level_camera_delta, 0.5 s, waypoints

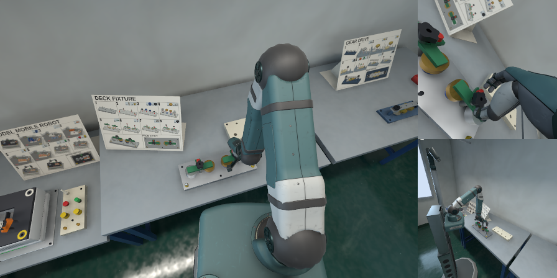R 128 824 439, 19 98 9, -38 -1 93, 51, tips 15 14 124, 24 81 125, 6 81 125. Base. Head 2 58. Camera 947, 0 85 53, 100 0 0

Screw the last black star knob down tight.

R500512500500499499485t500507500i500490500m500491500 B500500500 E500499
